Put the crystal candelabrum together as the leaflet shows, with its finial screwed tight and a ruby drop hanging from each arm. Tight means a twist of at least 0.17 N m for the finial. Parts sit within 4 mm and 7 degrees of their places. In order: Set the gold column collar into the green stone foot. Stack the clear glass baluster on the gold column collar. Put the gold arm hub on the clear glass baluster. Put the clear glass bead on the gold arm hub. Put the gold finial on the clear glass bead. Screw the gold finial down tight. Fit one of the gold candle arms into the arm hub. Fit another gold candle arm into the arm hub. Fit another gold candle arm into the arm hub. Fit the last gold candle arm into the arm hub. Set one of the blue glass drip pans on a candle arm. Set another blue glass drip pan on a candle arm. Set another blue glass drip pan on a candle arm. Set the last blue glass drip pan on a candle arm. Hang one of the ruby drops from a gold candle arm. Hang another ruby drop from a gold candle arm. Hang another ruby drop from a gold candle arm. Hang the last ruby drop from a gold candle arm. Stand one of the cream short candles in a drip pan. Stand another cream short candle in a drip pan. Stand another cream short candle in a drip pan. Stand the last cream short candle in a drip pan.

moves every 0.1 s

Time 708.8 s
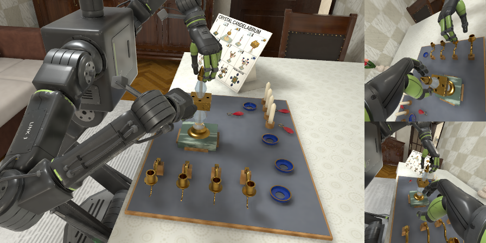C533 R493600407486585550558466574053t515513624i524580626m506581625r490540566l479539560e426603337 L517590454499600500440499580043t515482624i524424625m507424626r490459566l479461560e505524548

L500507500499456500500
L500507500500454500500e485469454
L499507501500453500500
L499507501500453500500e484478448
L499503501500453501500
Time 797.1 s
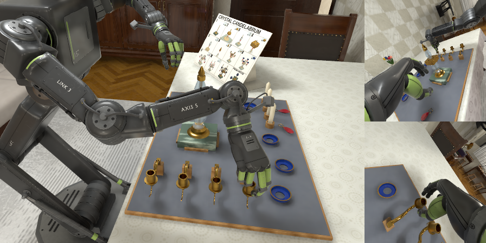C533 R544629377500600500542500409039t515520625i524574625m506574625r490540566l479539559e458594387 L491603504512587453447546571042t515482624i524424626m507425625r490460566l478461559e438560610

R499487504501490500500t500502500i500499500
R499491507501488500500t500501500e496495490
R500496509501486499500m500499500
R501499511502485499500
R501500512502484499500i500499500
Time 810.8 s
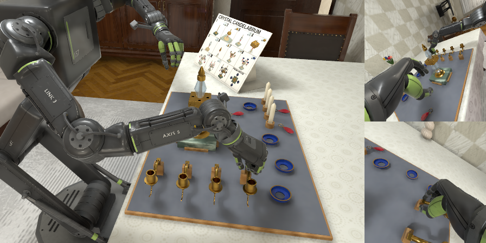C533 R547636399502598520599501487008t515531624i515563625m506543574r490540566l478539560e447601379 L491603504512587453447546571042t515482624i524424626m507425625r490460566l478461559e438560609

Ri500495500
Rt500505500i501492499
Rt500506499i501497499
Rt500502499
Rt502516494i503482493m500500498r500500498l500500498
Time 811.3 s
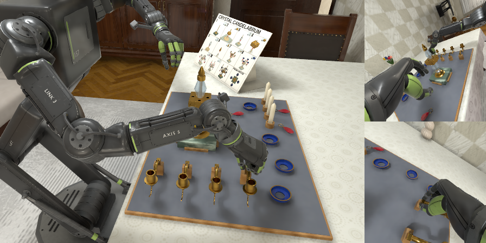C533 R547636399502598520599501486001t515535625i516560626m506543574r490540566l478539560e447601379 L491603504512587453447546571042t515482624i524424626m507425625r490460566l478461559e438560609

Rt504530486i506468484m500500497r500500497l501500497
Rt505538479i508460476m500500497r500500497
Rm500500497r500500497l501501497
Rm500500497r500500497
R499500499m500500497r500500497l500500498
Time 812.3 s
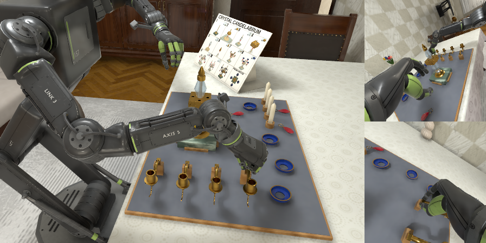C533 R547636399502598520599501486000t516538624i516558625m507544565r490541557l478541552e447601379 L491603504512587453447546571042t515482624i524424626m507425625r490460566l478461559e438560610

Rr500501499
hold
Rm500501499r499501499
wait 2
R499500500
R499500500499500500500
R499500501497500500500
R499500501497500500500
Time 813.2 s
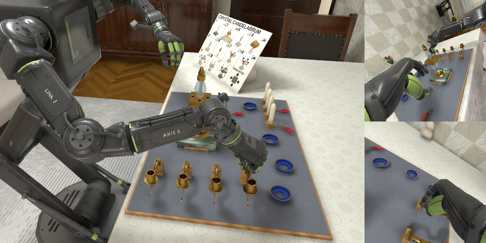C533 R547636399502598518599500486000t515538624i516558625m507545563r490542556l478541551e447601379 L491603504512587453447546571042t515482624i524424626m507425625r490460566l478461559e438560609

R499500501497499500500
hold
hold
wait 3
R499500501
hold
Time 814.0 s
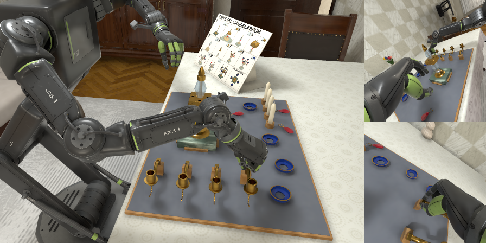C533 R547636399502599516599500487000t515538624i516558625m507545563r490542556l478541551e448601379 L491603504512587453447546571042t515482624i524424626m507425625r490460566l478461559e438560609

hold
hold
hold
R499499501
R500497500
R500496500
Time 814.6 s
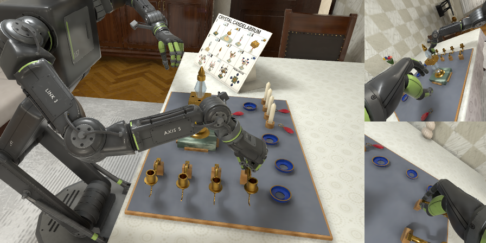C533 R548636399502599516599500487000t515538624i516558625m507545563r490542556l478541551e448601379 L491603503512587453447546571042t515482624i524424626m507425625r490460566l478461559e438560609

hold
R499496500500500500500
hold
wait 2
R499499500
R499497500t507536480r500501499
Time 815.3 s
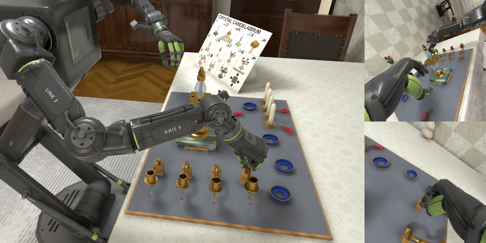C533 R548635399502599516599501487000t515538624i516558625m507545563r490542556l478541551e448601379 L491603504512587453447546571042t515482624i524424626m507425625r490460566l478461559e438560610

R499496499
R499497499
R499499500
hold
hold
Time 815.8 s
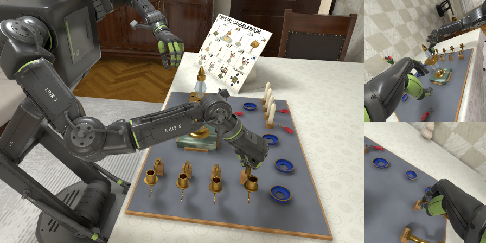C533 R548634399502599516599500487000t516538624i516558625m507545563r490543556l478541551e448600379 L491603504512587453447546571042t515482624i524424626m507425625r490460566l478461559e438560610

R499500500498500500500
R499500501496500500500
R499499501496500501500
R499499501496500501500
hold
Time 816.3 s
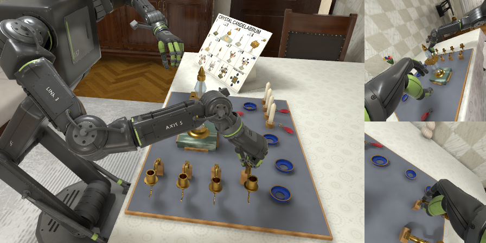C533 R548633399501599510599501487000t516538624i516558625m507545563r490543556l478541551e449600379 L491603504512587453447546571042t515482624i524424626m507425625r490460566l478461559e438560610

hold
hold
R499501500
R499502500
R499503501
R499504501
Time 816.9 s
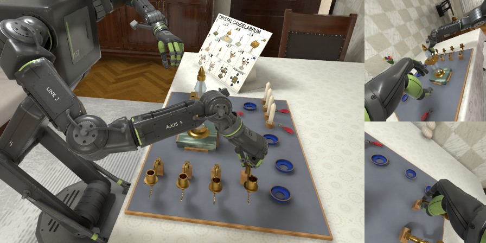C533 R548634399501600509599501487000t516538624i516558625m507545563r490543556l478541551e449600380 L491603504512587453447546571042t515482624i524424626m507425625r490460566l478461559e438560609

R499505501
R499506500
R499506500
R499506501501500500500
R499505501
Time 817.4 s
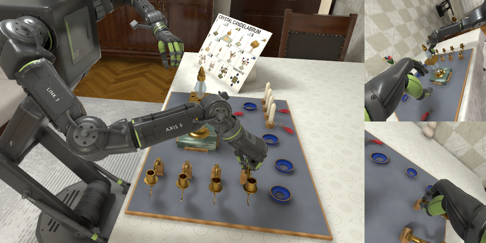C533 R548636399501600510599501487000t516538624i516558625m507545563r490543556l478541551e449601380 L491603504512587453447546571042t515482624i524424626m507425625r490460566l478461559e438560609

R499504501
R499503501
R499503501
hold
hold
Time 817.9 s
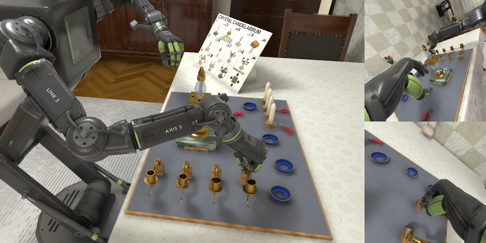C533 R548637399501599510599501487000t516538624i516558625m507545563r490543556l478541551e449601380 L491603504512587453447546571042t515482624i524424626m507425625r490460566l478461559e438560609

hold
Rt503520492i504478490
Rt501500500i500499500
Rt500498500i500502500
Rt500497500i500504500
Rt500494500i500506500m500500502r500499502l500499502
Rt500494500i499506500m500500504r500497503l500499504
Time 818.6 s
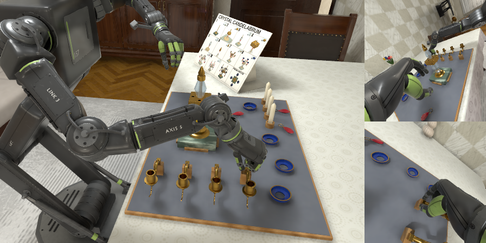C533 R547638400501599510599501487006t515533624i516562626m507545564r490542556l478541552e449601380 L491603504512587453447546571042t515482624i524424626m507425625r490460566l478461559e438560610

Rt500496500i499502500m500499504r500498506l500499503
Rt500499500m500498505r500499504l501499505
Rm500500504
Rm500500503r500500502l501499504
Rm500500502r500500502l500500502
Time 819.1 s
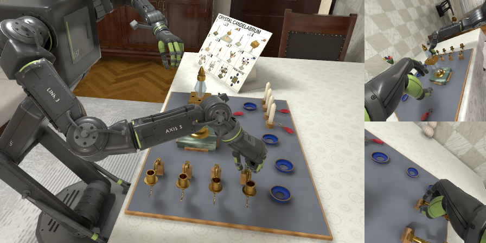C533 R548638400501599510599501487010t515529624i515565626m507543571r490540563l479539559e449601380 L491603504512587453447546571042t515482624i524424626m507425625r490460566l478461559e438560610

Rm499500502r500500502
Rm499500502r500500502
Rm500500502r500500502
Rm500500502
hold
R499501499
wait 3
R499499500t500499501i500501500
R499496499499500500500t500494500i500506499
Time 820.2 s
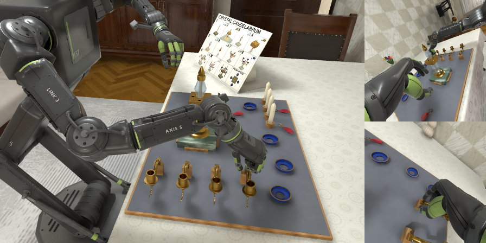C533 R547638399500599510599501487010t515529624i515565626m506543574r490540566l478539559e449601380 L491603504512587453447546571042t515482624i524424626m507425625r490460566l478461559e438560609

R500492498497500500500i500506500
R499490497495500500500
R499488497494500501500t500493500i500507500
R498488496492500501500i500505500
R498489495491500501500t500493500i500506500
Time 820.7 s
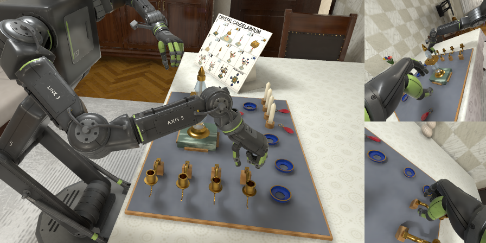C533 R547632398499600501599501487025t515520624i515575625m506543574r490540566l478539559e450598380 L491603504512587453447546571042t515482624i524424626m507425625r490460566l478461559e438560609

R499491494491500501500t500495500i500504500
R499494495493500501500i500504500
R499497497495500501500i500502500
R499499498
R499500499
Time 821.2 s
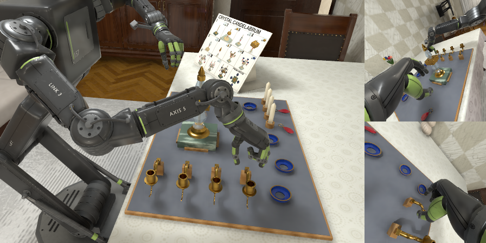C533 R547629395498599489599501487032t515515624i515579626m506543574r490540566l478539559e452596380 L491603504512587453447546571042t515482624i524424626m507425625r490460566l478461559e438560609

hold
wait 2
Rt500497501i501504501m500500505
Rt500489501i503513501m499505523
Rt500480500i505519500m499529543
Rt500478498i506518499m500552542
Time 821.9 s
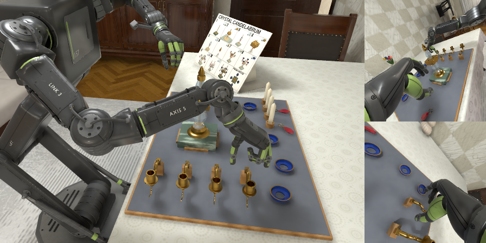C533 R547628395498599489599501487064t515499625i519596626m505560612r490540566l478539559e452596380 L491603504512587453447546571042t515482624i524424626m507425625r490460566l478461559e438560609

Ri505513498m501553524
Rt500493498m501534506
Rm501515500
hold
hold
R499502500t500504502i501498501m500498500
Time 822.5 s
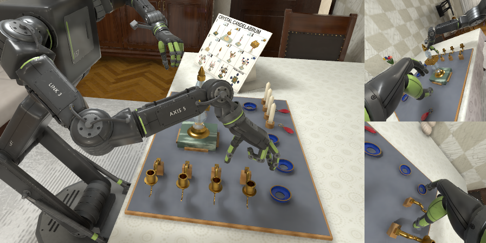C533 R547628395498599489599501487096t515488623i523604625m506606625r490540566l478539559e452596380 L491603504512587453447546571042t515482624i524424626m507425625r490460566l478461559e438560609

Rt500511503
R499504500t501524504i500491503m500491501r500501498l501500498
R499505500t500511500i500491500m500491500r500500501l501500500
R500507500t500505498i500491499m500489499r500500501
R500506500t500501498i500494498m500489499
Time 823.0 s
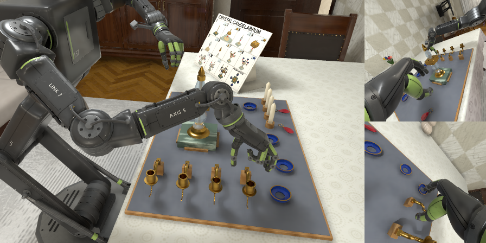C533 R547630395498599489599501487073t515506625i524592626m506595625r490540566l479539559e452597380 L491603504512587453447546571042t515482624i524424626m507425625r490460566l478461559e438560609

R499505500t500510499i500491499m500488500
R499503499t500513500i500488500m500488500
Rt500512500i500487500m500488500
Rt500509500i500488500m500488500
Rt500508500i500488500m500488500
